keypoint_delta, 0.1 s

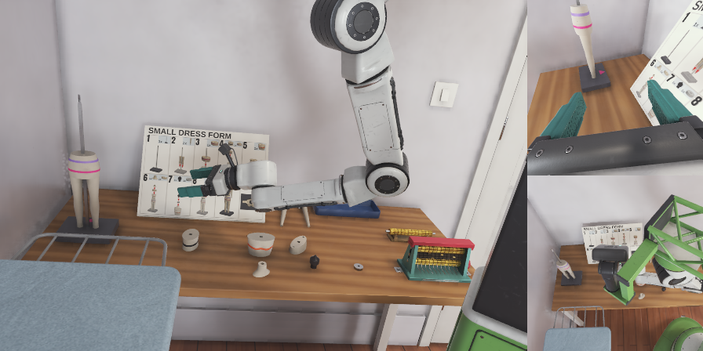R -164 501 1097, -93 30 22, 18 -15 97, 91. Base. Camera 683, 4 38 92, 99 -10 0

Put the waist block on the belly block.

R527522486516527482501536485 B500500500
